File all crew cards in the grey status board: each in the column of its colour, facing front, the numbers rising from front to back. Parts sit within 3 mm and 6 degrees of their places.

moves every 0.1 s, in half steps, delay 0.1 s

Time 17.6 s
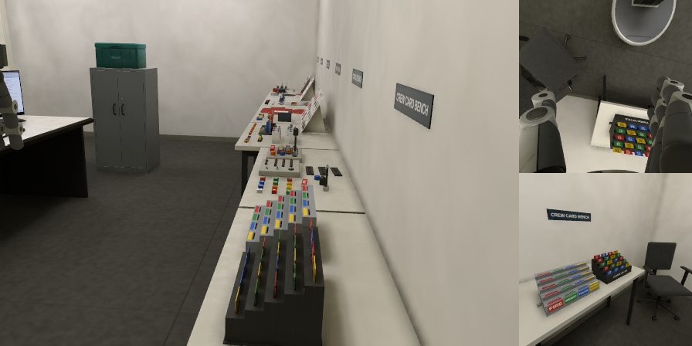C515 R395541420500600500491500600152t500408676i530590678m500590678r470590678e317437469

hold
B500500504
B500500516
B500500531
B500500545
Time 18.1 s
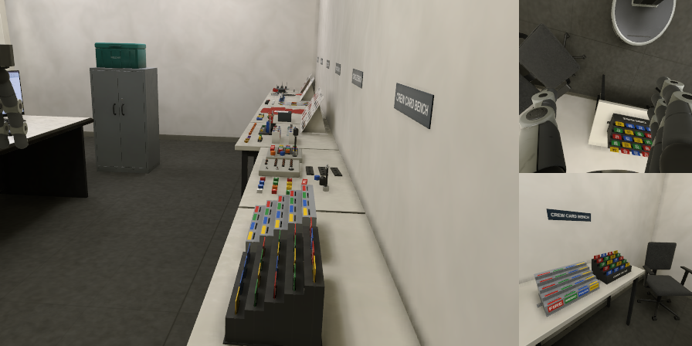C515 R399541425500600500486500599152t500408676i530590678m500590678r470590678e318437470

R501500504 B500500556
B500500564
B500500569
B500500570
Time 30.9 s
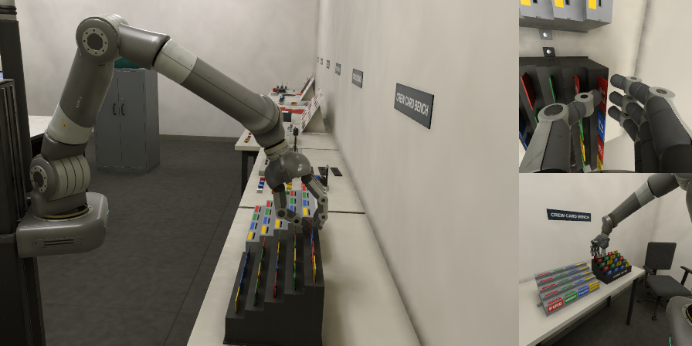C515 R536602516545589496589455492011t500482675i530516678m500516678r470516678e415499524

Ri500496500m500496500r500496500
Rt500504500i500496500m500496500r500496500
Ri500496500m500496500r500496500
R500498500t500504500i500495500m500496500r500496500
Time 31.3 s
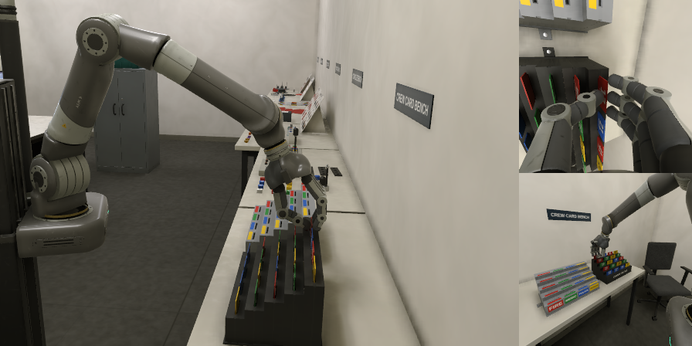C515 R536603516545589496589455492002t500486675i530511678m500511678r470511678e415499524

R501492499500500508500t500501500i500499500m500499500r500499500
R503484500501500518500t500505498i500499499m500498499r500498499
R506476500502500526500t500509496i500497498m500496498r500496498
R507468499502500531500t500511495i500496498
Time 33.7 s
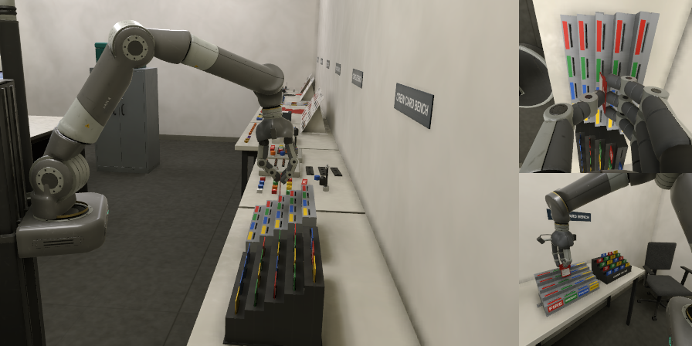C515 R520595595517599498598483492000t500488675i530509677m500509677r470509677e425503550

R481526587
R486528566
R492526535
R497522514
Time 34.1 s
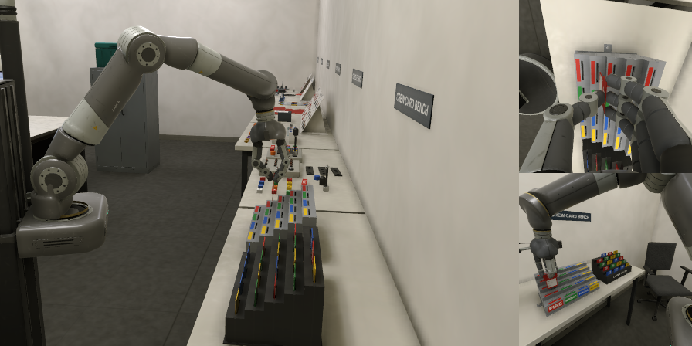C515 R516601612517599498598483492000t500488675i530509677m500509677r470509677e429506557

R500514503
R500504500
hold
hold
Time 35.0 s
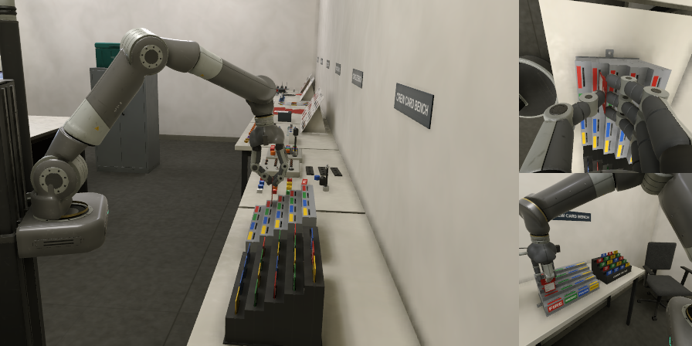C515 R516605613517599498598483492000t500488675i530509677m500509677r470509677e430507557

R497528500499500493500
R497528500499500484500
R497532500499500476500
R494530500498500472500
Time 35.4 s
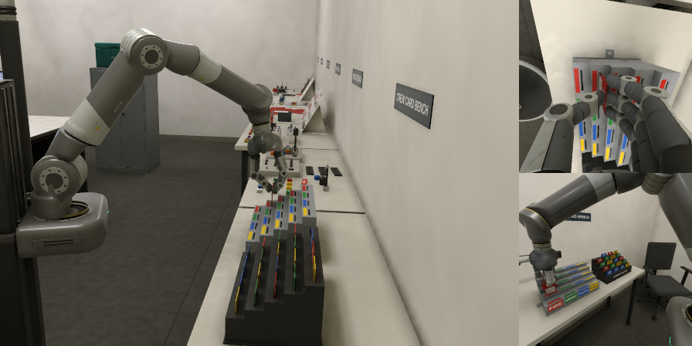C515 R516612613525597498597475493000t500488675i530509677m500509677r470509677e427505558

R493526501496500473500
R494522500498500477500
R497518500499500482500
R499510499500500489500
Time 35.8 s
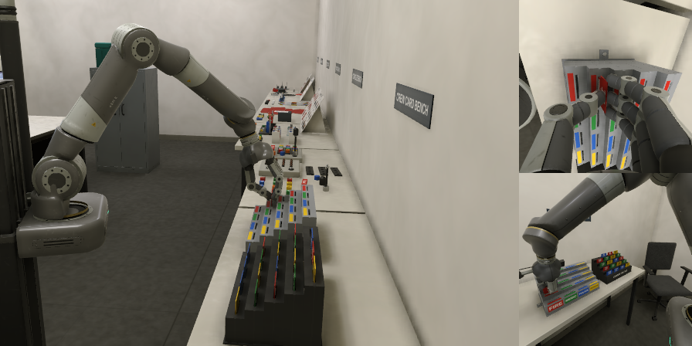C515 R515617613542591496590458493000t500488675i530509677m500509678r470509678e421502562

R500502500500500494500
hold
hold
hold
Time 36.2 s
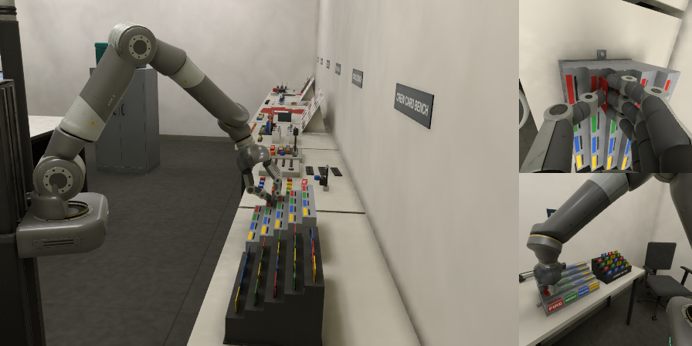C515 R515618613545589496589454493000t500489675i530510678m500510678r470510678e421502562

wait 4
R501498499t500505498i500497499m500497499r500497499
Rt500501500i500499500m500499500r500499500
R500496500t500499500i500501500m500502500r500502500
R500494500t500497500i500503500m500503500r500503500
R500488500t500496500i500504500m500504500r500504500
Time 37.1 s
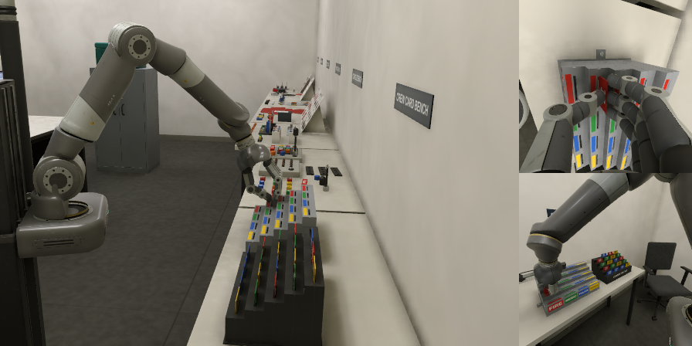C515 R515617613546589496589454493001t500487675i530511678m500512678r470512678e420502562

R500476497i500504500
R503456486m500503500r500503500
R506440469t500498500i500502500
R510440441t500498500i500502500m500502500r500502500
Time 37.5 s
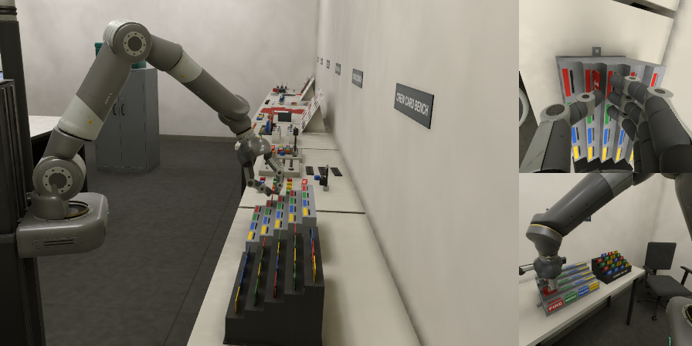C515 R516608610546589496589454493008t500483675i530515678m500515678r470515678e416499558

R514454415
R515470400e476484454
R518480394
R520486393
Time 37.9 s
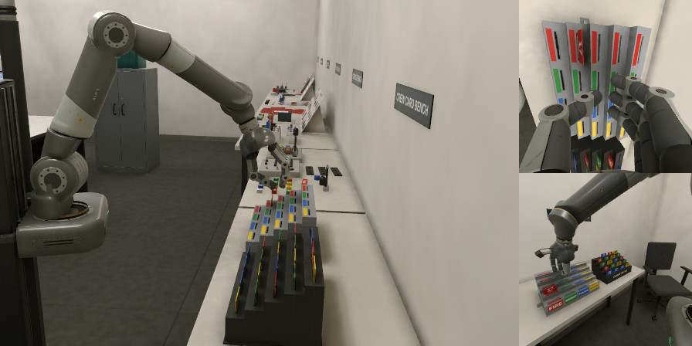C515 R519600588546589496589454493011t500482675i530516678m500516678r470516678e409495549

R518488394
R517488393
R517488393
R518488394
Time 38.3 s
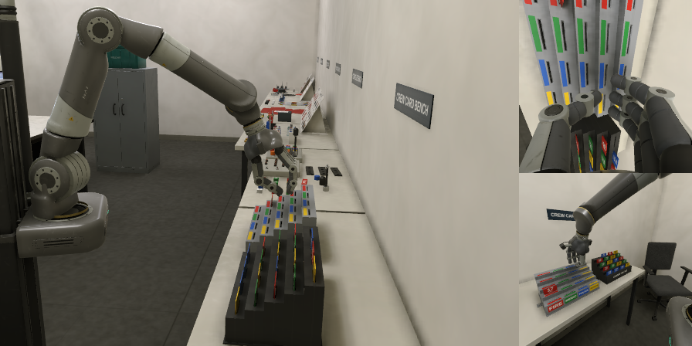C515 R523597565546589497589454493011t500482675i530516678m500516678r470516678e406493543

R520488393
R518488392
R517488393
R518488394
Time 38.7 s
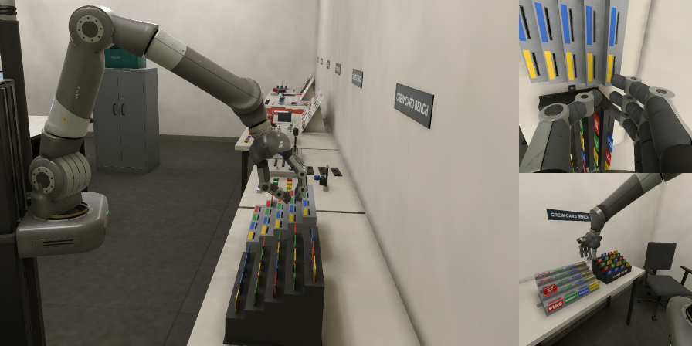C515 R527595541546589497589454493011t500482675i530516678m500516678r470516678e405494536

R518488394
R518488394
R518488394
R518494394e517514454
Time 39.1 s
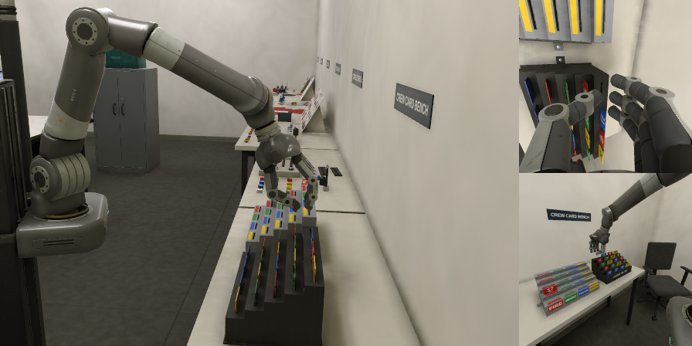C515 R531592517545589497589454493011t500482675i530516678m500516678r470516678e408495529

R518498397
R514510413
R510520438
R506532469
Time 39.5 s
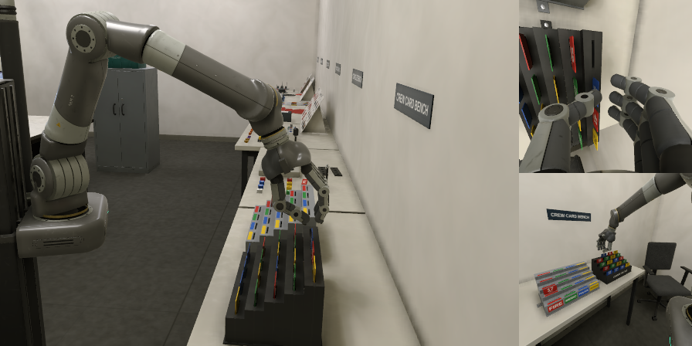C515 R535594498545589497589455493011t500482675i530517678m500516678r470516678e412499520

R502538490
R500536500
R499528501
R499516501
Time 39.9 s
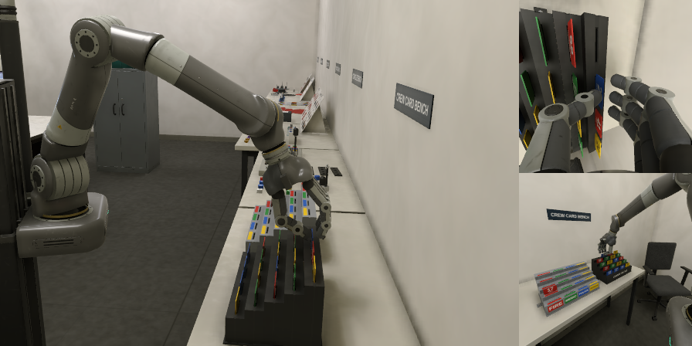C515 R535602497546589496589454493011t500482675i530517678m500516678r470516678e415501518

hold
hold
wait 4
R499500499
hold
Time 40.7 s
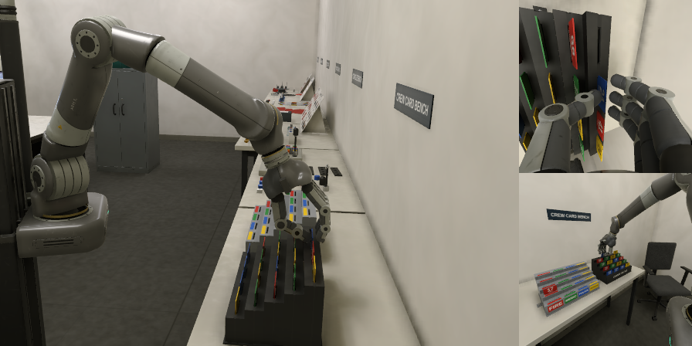C515 R535602497546589496589454493011t500482675i530517678m500516678r470516678e415501518

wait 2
Rt500504501i500495500m500495500r500494500
R500502500
Rt500504500i500495500m500494500r500494500
Rt500506500i500495500m500494500r500494500
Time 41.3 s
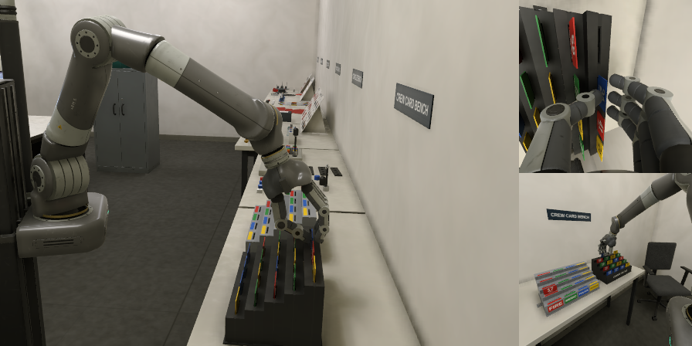C515 R535603497546589496589454493004t500485676i530513678m500512678r470512678e415501518

Rt500506500i500495500m500495500
R500498500500500503500t500503499i500499499m500499499r500498499
R501492501501500510500t500507496i500498498m500497497r500497497
R504484502502500517500t500511494i500496497m500495497r500494497
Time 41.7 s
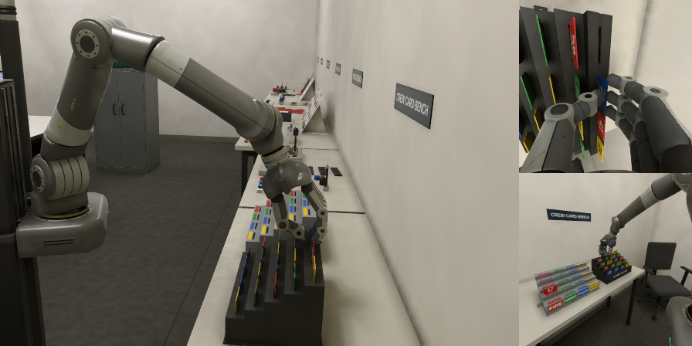C515 R534602497544590496590456493000t500487677i530510678m500510679r470509679e416501518

R506476500502500526500r500494497
R506468500502500531500t500510495i500495498m500494498
R507462499501500530500
R506456500502500526500
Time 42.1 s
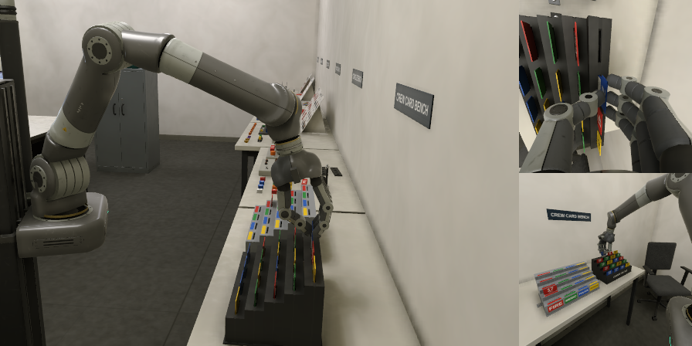C515 R535596497526597498596474493000t500488675i530510677m500509677r470508677e425506518

R501442501501500516500
R498434507
R488446528
R479468550
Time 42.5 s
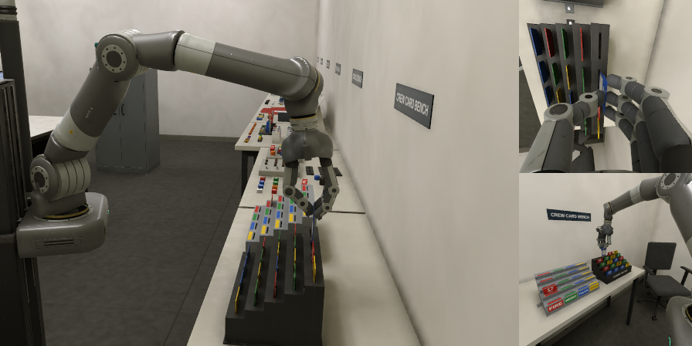C515 R535584498517599498598483492000t500488675i530509677m500508677r470508677e426507520

R470492576
R462510591
R459522599
R459530599e467478529
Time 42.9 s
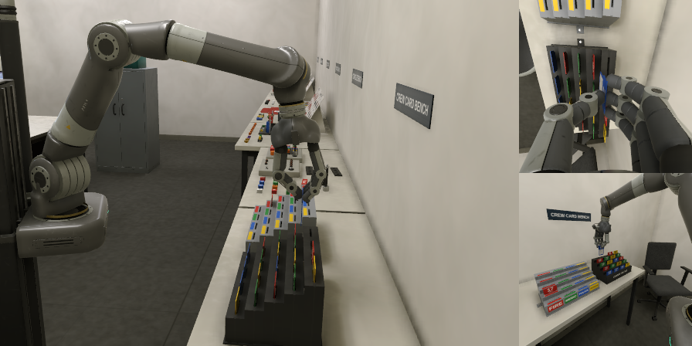C515 R528583516517599498598483492000t500488675i530509677m500508677r470508677e418500528

R461532598
R461530595
R461530598
R461532598
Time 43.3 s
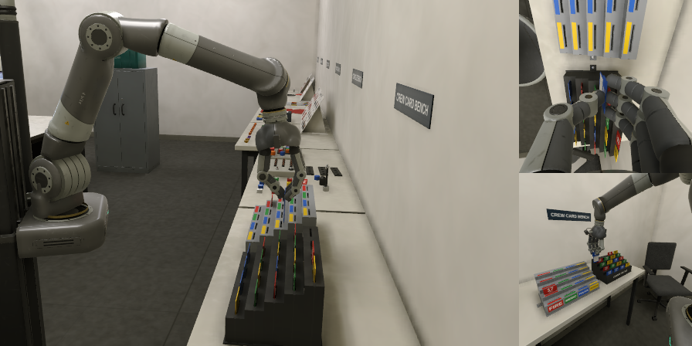C515 R519590538517599498598483492000t500488675i530509677m500508677r470508677e411496535

R462532597
R461532595
R459534597
R461536592
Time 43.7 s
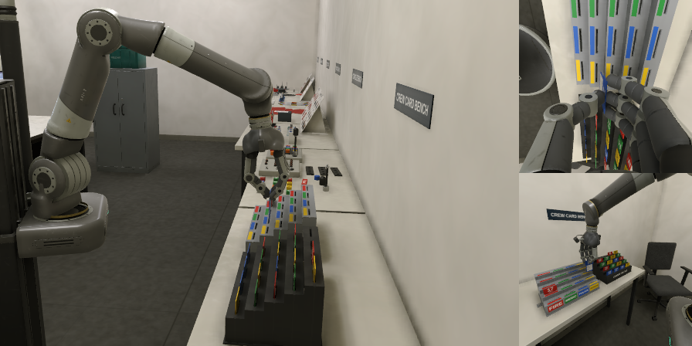C515 R510598559517599498598483492000t500488675i530509677m500508677r470508677e408494541

R468538577
R476536559
R486532535
R495524513
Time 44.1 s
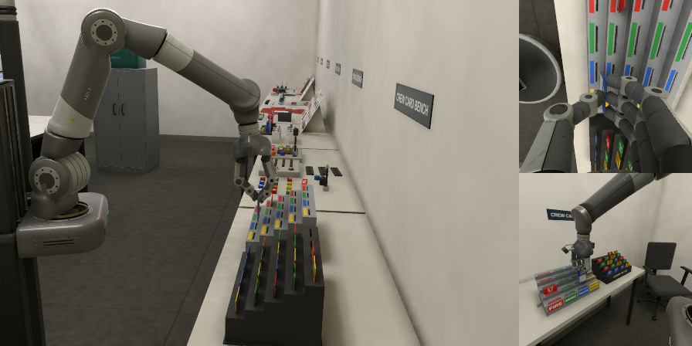C515 R504606575517599498598483493000t500488675i530509677m500508677r470508677e410495544

R499512501
R499504499
hold
hold
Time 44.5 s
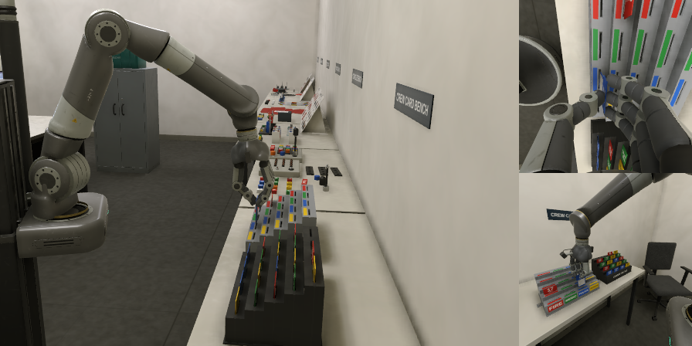C515 R503609576517599498598483493000t500488675i530509677m500508677r470508677e410495544

R500508500
R500518500500498500500
R500526500500498497500
R499530499499498493500
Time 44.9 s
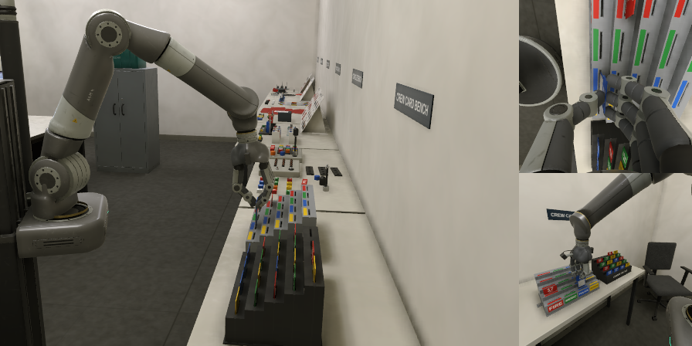C515 R503611576517599499598483493000t500488675i530509677m500508677r470508677e412496544

R497530500499500484500
R496530501499502476500
R494528500498500472500
R494526500498500472500
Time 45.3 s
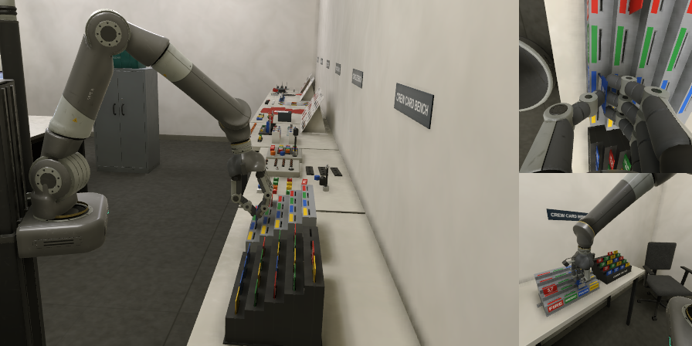C515 R503618576530595497595470493000t500488675i530509677m500509677r470508677e408494546

R497522500499502476500
R497516503499500482500
R497510503500500489500
hold
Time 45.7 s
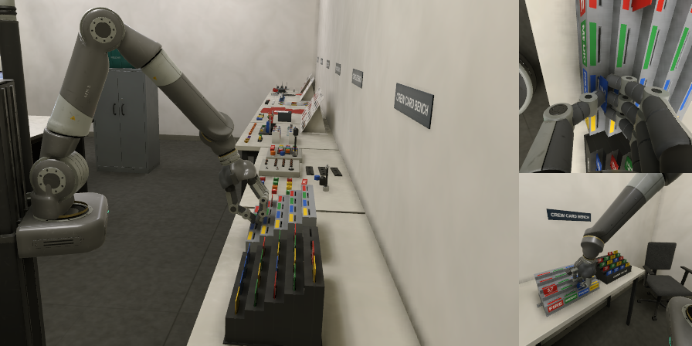C515 R502623576544590497589456493000t500488675i530509677m500509678r470509678e405493549

R500500500499500499500
hold
hold
R501498499t500508497i500497499m500496498r500496499
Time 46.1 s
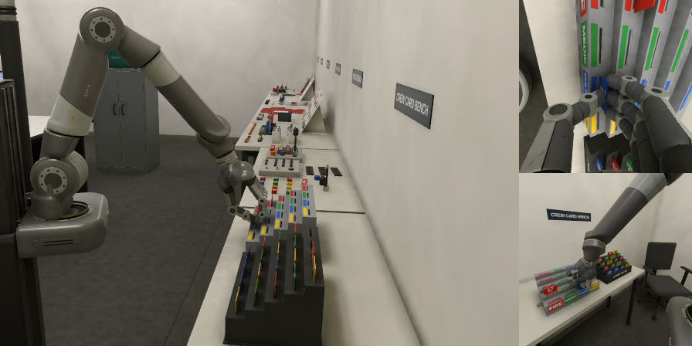C515 R502623576545589496589455494000t500488675i530509677m500509678r470509678e405493550

Rt500503499i500499500m500499500r500499500
R501496499t500499500i500501500m500501500r500501500
R500494500t500498500i500502500m500502500r500502500
R499488499t500497500i500503500m500503500r500503500
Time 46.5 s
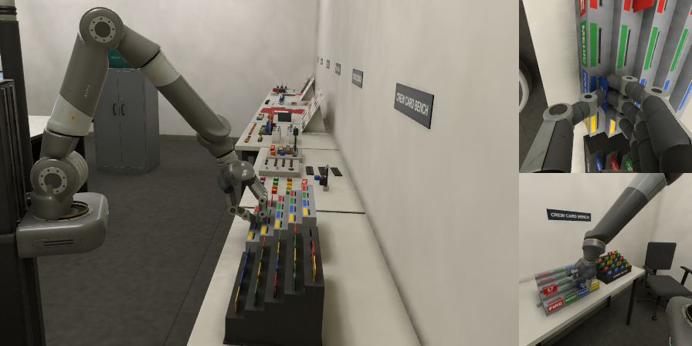C515 R503622576545589496589455493000t500487675i530511678m500510678r470510678e405493550

R500476497t500496500i500504500m500504500r500504500
R503450489
R506432478m500503500r500503500
R515430449t500498500i500502500m500502500r500503500
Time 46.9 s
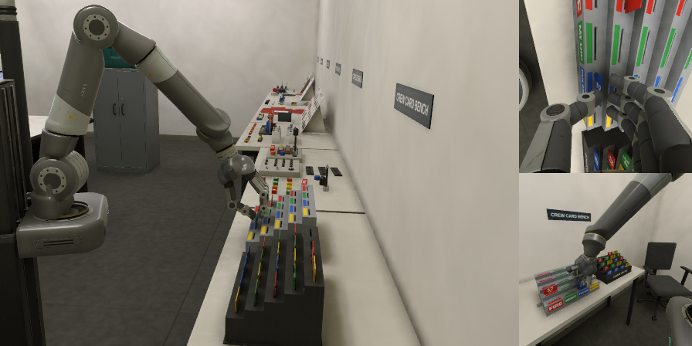C515 R503614574546589496589454493007t500483675i530515678m500514678r470514678e398491547

R523442426m500502500
R529458409
R532472403
R534480399
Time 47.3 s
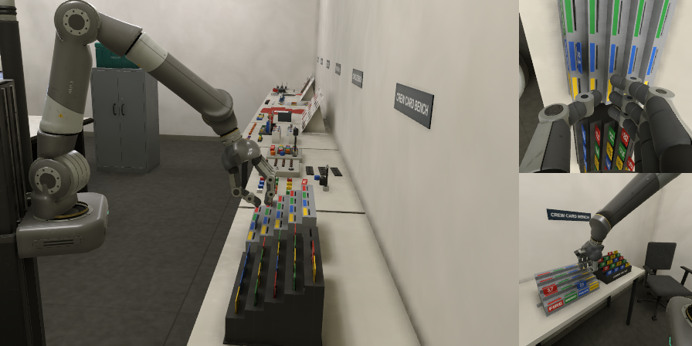C515 R508602557546589496589454493011t500482675i530516678m500516678r470516678e394490544

R532484398
R531484396
R531484396
R532484398e524508464
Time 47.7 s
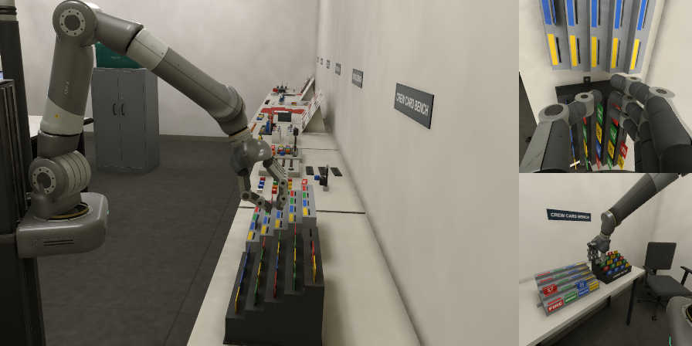C515 R515599534545589497589455493011t500482675i530516678m500516678r470516678e397491539

R532484398
R531484396
R532484400
R532484398
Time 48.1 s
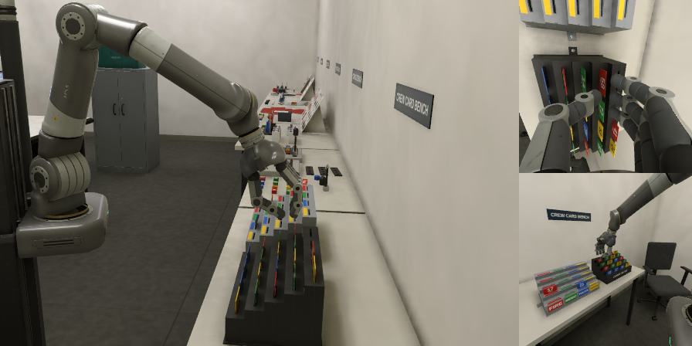C515 R523595512545589497589455493011t500482675i530516678m500516678r470516678e404494530

R532486398
R531488399
R529494403
R525506419
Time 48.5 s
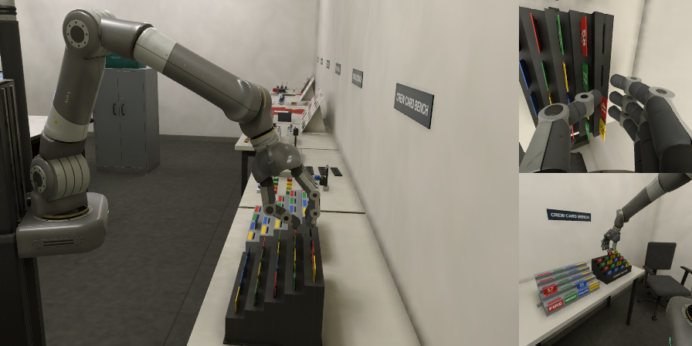C515 R530592489545589497589455493011t500482675i530516678m500516678r470516678e411499520

R519520441
R509530469
R503536492
R500536500
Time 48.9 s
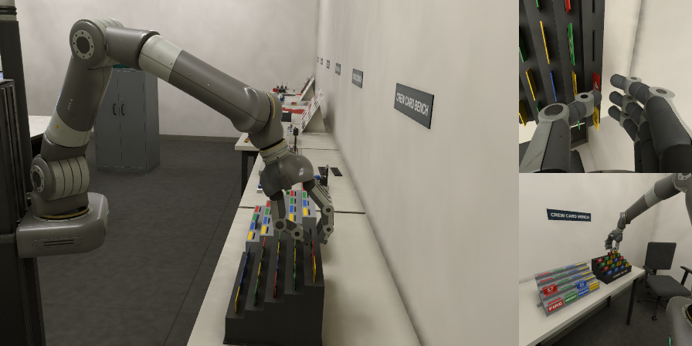C515 R533597478545589497589455494011t500482675i530516678m500516678r470516678e416502515

R500528500
R499516501
hold
hold
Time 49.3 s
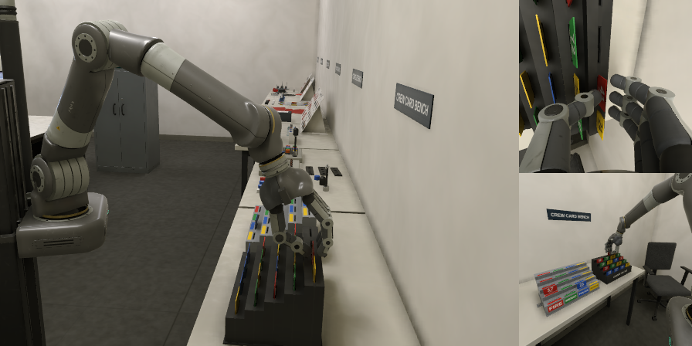C515 R533602478545589496589454493011t500482675i530516678m500516678r470516678e416503514

hold
Rt500503500i500496500m500495500r500495500
R500502500t500504500
Ri500496500m500495500r500494500
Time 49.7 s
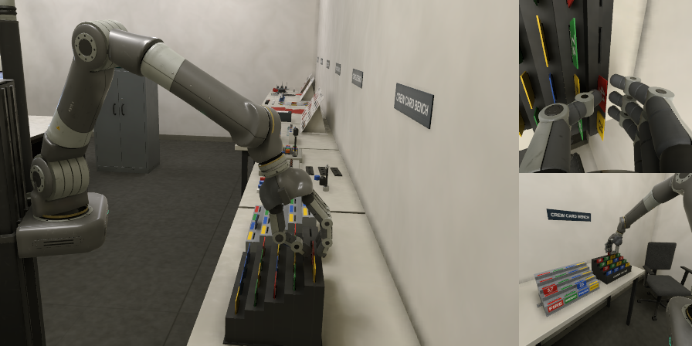C515 R533602478545589496589454493006t500483675i530514678m500513678r470513678e416503514

Rt500504500i500495500m500494499r500494499
Rt500504501m500494500r500495500
R500498500501502501500t500501500i500495500m500496500
R503492500501502510500t500502499i500500499m500499499r500499499
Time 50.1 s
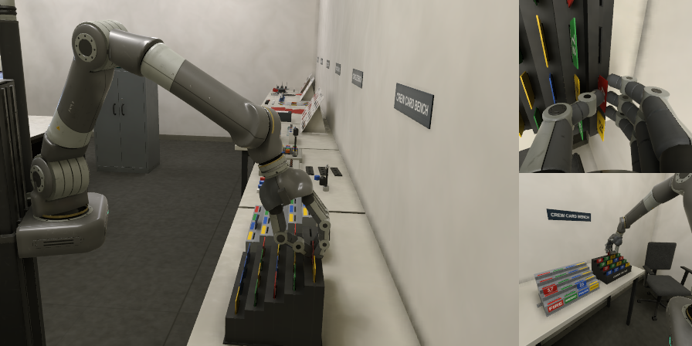C515 R533602478545589496589455493000t500486677i530510678m500509679r470509679e417503514

R504484502501500518500t500507497i500498499m500498498r500497498
R506476500502498526500t500511495i500497498m500496497r500496497
R504470499502500531500t500511495i500496498m500495498r500495498
R507462499502500531500t500511495i500495498m500494498r500495498
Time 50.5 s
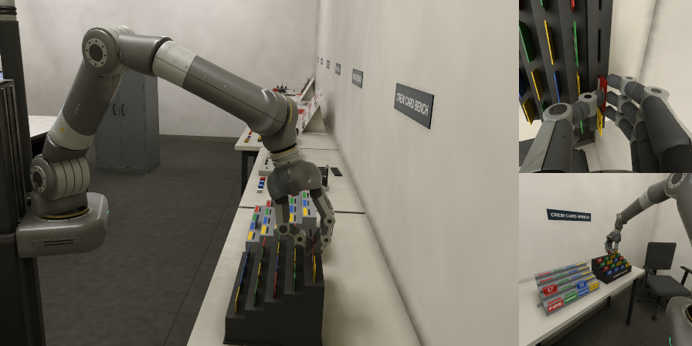C515 R533597478528596498596472492000t500488675i530509677m500509677r470508677e424507514

R507456502502500526500
R501448501501500516500t500510496
R498446507
R498458527
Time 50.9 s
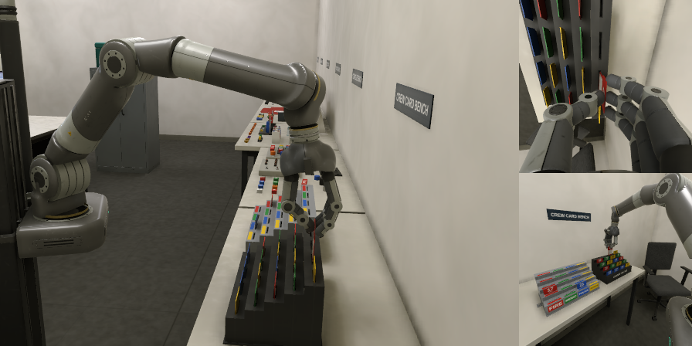C515 R534587479516599499598483492000t500488675i530509677m500508677r470508677e430511515

R500474552
R504486579
R502494598
R500500608
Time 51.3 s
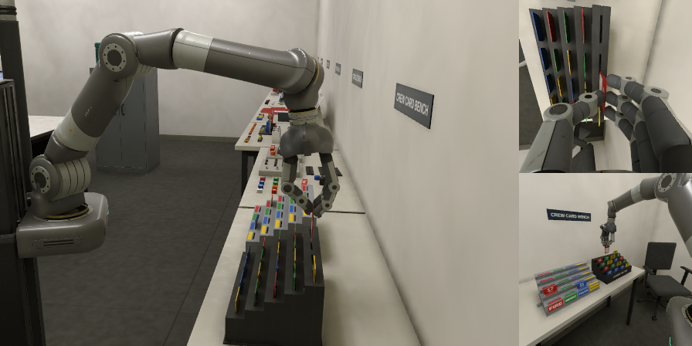C515 R534583495516599499598484492000t500488675i530509677m500508677r470508677e428507522

R500502608e485482534
R501504606
R501504606
R500504608
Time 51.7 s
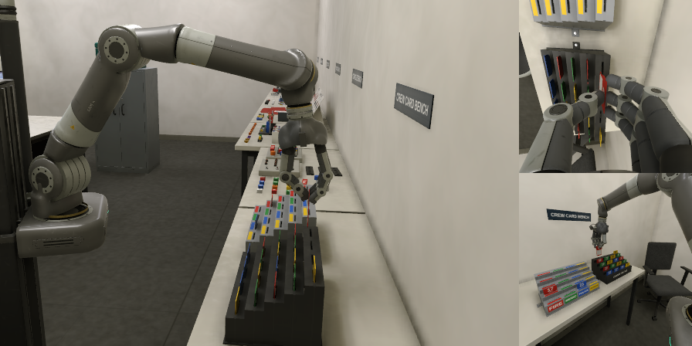C515 R534584519516599498598484492000t500488675i530509677m500508677r470508677e425504530

R500504608
R501504606
R500506608
R500506608
